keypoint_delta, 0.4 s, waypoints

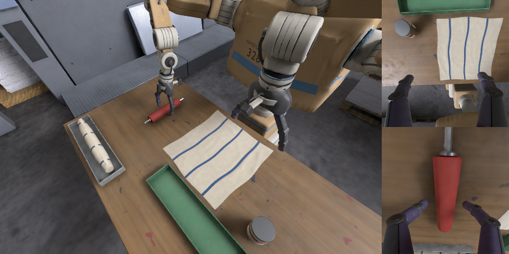R -158 567 584, -20 97 -17, 67 0 -74, 70, tips 0 -43 146, 0 43 147. L 153 367 286, 0 100 0, -66 0 75, 126, tips 0 75 146, 0 -74 147. Base. Camera 596, -4 77 63, 100 6 0

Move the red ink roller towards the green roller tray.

R501503500498500502504500496t500499500i500501500 L500500500500500500500500500 B500500500
